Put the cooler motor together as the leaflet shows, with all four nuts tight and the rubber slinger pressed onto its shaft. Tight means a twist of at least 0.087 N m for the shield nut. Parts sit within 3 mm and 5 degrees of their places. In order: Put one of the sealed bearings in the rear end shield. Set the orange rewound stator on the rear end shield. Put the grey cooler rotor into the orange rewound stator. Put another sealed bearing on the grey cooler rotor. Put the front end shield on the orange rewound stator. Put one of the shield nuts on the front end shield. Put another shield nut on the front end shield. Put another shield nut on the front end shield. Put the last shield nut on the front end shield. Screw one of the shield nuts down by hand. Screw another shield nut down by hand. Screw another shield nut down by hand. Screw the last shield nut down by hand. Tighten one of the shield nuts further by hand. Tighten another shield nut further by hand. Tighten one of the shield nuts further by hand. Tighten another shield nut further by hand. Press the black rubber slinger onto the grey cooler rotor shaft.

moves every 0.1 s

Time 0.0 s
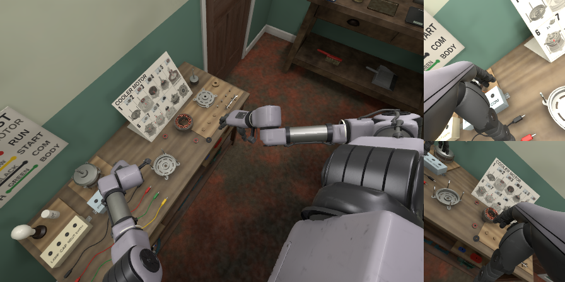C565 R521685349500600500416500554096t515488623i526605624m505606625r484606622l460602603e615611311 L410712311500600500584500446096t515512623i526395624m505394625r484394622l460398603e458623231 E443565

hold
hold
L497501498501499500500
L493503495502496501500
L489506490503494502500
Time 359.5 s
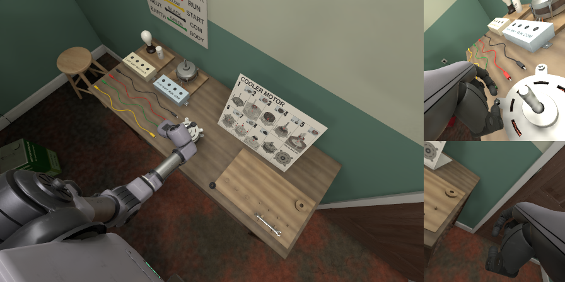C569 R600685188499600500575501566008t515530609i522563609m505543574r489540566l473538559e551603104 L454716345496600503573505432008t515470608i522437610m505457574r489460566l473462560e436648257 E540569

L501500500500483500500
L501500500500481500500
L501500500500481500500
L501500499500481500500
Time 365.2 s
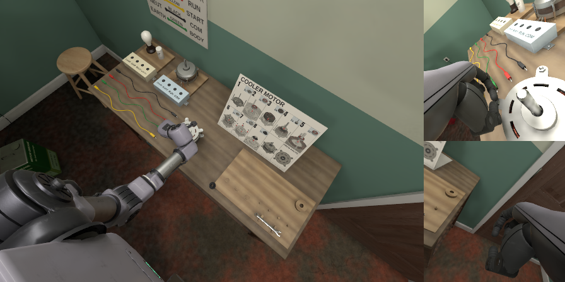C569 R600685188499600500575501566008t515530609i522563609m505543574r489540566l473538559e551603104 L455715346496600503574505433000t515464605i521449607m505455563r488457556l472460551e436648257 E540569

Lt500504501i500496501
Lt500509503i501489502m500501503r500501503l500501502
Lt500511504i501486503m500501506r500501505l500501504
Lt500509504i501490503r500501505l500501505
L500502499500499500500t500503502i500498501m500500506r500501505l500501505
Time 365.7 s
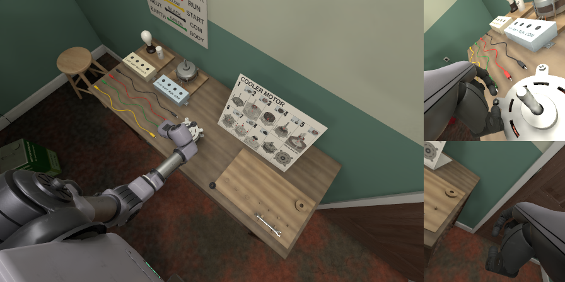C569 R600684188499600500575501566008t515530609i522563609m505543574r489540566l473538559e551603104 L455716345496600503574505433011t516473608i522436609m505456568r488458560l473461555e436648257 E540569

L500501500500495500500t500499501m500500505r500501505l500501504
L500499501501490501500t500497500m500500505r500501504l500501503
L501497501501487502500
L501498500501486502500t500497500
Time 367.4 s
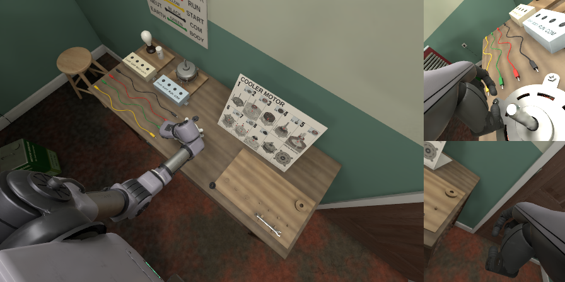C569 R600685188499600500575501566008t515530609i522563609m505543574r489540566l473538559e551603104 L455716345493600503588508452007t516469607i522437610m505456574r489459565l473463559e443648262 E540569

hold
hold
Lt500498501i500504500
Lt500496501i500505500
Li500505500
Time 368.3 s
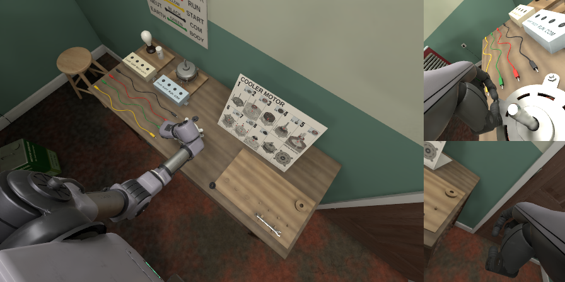C569 R600685188499600500575501566008t515530609i522563609m505543574r489540566l473538559e551603104 L455716345493600504587508452000t516465608i522446610m505456574r489459565l473463559e443648262 E540569

Lt500497499i499504498
Lt501488495i499511493m500500497r500500498l500499498
Lt503480490i499516487r500500497l500500497
Lt504480489i499517487m500500497
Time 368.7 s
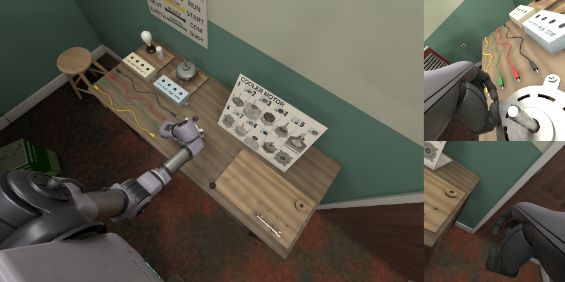C569 R600685188499600500575501566008t515530609i522563609m505543574r489540566l473538559e551603104 L455716346493600504587508452000t515465608i521447609m505456571r489459563l473462557e443648262 E540569

Lt504480489m500500497r500500497l500500498
Li499518487m500500497r500500497l500500498
Lm500500497l500500498
Lm500500497r500499497l500500498
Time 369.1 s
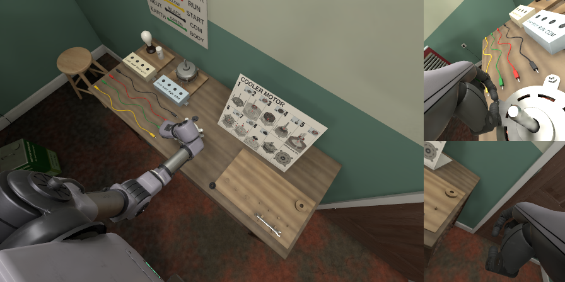C569 R600685188499600500575501566008t515530609i522563609m505543574r489540566l473538559e551603104 L455716346493600504588508452000t514465608i521447609m505456568r489459560l473462554e443648262 E540569

Lm500500497l500499498
Lm500500497r500499497l500499498
L500503498500504500500m500500497l500499498
L500503499500511500500r500499498
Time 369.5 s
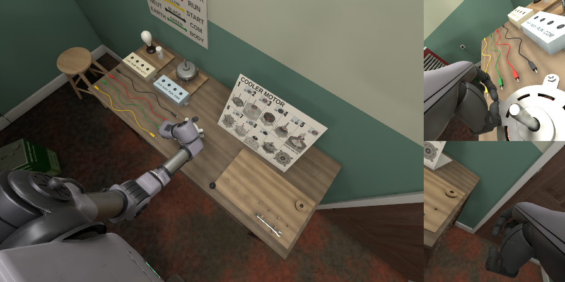C569 R600685188499600500575501566008t515530609i522563609m505543574r489540566l473538559e551603104 L455716346494600505586508449000t514465609i521447609m505456564r488458557l473461552e442648261 E540569

L500503499499516501500m500499498l500499499
L500503499499518501500r500499499
L500503499499519501500t504479488l500499499
L500504499500518500500
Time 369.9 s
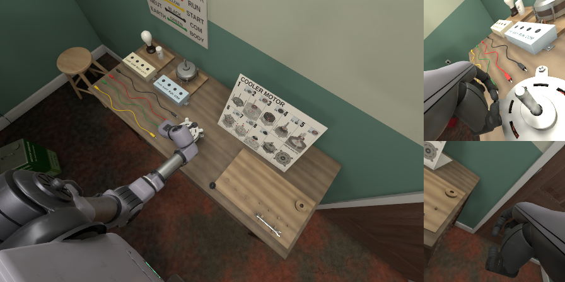C569 R600685188499600500575501566008t515530609i522563610m505543574r489540566l473538559e551603104 L455715346494600506570508429000t515466609i521447610m505455563r488457556l472460551e437648256 E540569

L500504499500515500500
hold
Lt500498500i500502500m500502512r500503510l501502509
Lt501494500i500504500
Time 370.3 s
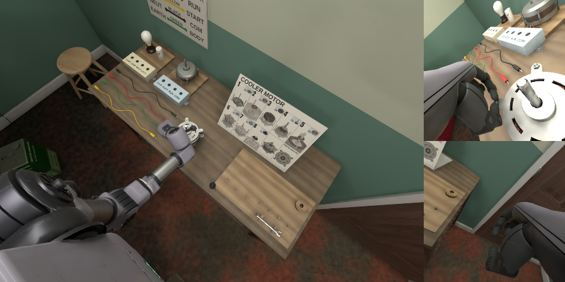C569 R600685188499600500575501566008t515530609i522563609m505543574r489540566l473538559e551603104 L455715346495600507564509423000t515466609i521447610m505457569r489459561l473462555e434648254 E540569

hold
Lt501500499i501494499r500500503
Lt501504499i501491499
Li501491499
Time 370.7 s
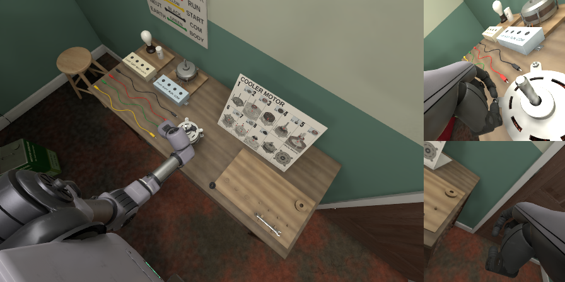C569 R600685188499600500575501566008t515530609i522563609m505543574r489540566l473538559e551603104 L455716346495600507563508423003t516466607i522440610m505457574r489460566l473462560e434648254 E540569

hold
Li500499500
hold
L499501500500498501500
L499499500500493500500
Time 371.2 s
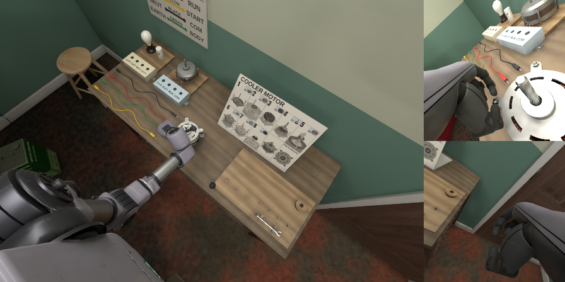C569 R600685188499600500575501566008t515530609i522563609m505543574r489540566l473538559e551603104 L455716346495600506564508424007t516469607i522438609m505457574r489460566l473462560e434648254 E540569

L499498500500489500500
L499497500500488500500
L500493500500491500500
L501486500
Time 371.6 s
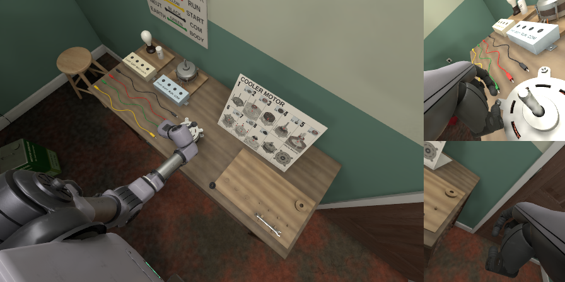C569 R600684188499600500575501566008t515530609i522563609m505543574r489540566l473538559e551603104 L454714345494600506575508434007t516470608i522438609m505457574r489460566l473462560e437648256 E540569

L500486500
L500493500
hold
L500500500
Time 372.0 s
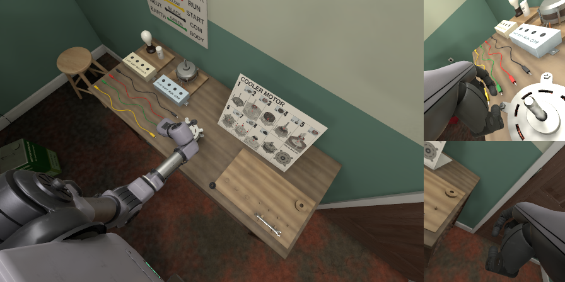C569 R600684188499600500575501566008t515530609i522563610m505543574r489540566l473538559e551603104 L455711345494600506575508435007t516470608i522438609m505457574r489460566l473462560e436648256 E540569

L500500500500499500500
hold
hold
L500505500
